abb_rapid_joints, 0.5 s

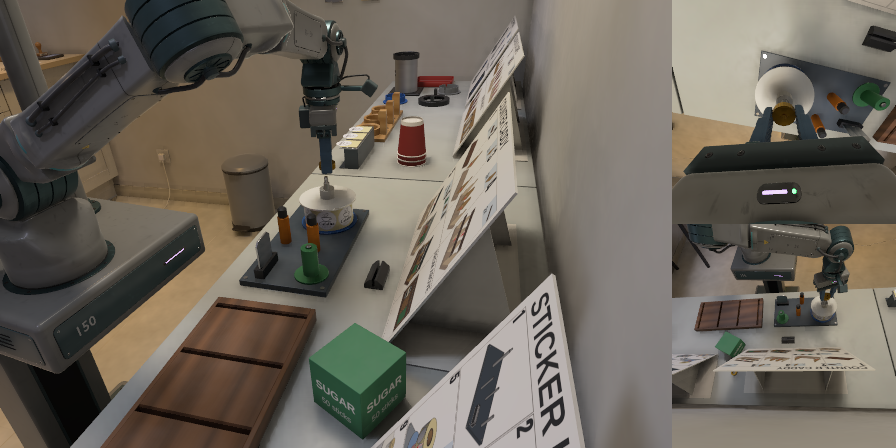R joints 2 59 82 105 -60 75 -106, 378 373 901, -2 1 -100, 39 -92 -1, 31. Torso joints 451. Camera 745 -404 1235, -37 80 -48, 92 38 -6
MoveAbsJ [2.0,59.1,82.3,104.7,-60.3,75.4,-106.2], vmax, fine, tool0;
g_MoveTo 31.0;
Set_torso [450.6];

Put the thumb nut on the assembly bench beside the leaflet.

MoveAbsJ [-7.1,58.6,74.1,87.4,-56.5,77.5,-81.1], vmax, fine, tool0;
g_MoveTo 0.0;
